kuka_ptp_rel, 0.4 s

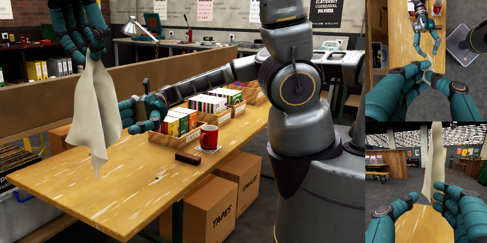R joints -22 99 44 51 19 75 -22, 334 603 214, -84 54 -7, 54 84 0, 44, tips 0 -38 232, 37 34 235, 0 34 235, -37 34 234. L joints 78 -8 12 94 8 80 -24, 280 684 471, 18 -18 -97, -71 -70 -1, 0, tips 0 11 231, 37 2 232, 0 -16 237, -37 -3 232. Torso joints 42. Camera -665 612 580, 92 -19 -33, -20 -98 1

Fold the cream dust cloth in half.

R: PTP_REL {A1 -0.65, A2 0.53, A3 0.05, A4 -1.84, A5 0.03, A6 0.95, A7 0.35}
R: GRIP(29.4)
R: SET_thumb({thumb_x 0.0, thumb_y 3.7, thumb_z -0.1})
R: SET_index({index_x 0.0, index_y -4.8, index_z 0.0})
R: SET_middle({middle_x 0.0, middle_y -4.8, middle_z 0.0})
R: SET_ring({ring_x 0.0, ring_y -4.8, ring_z 0.0})
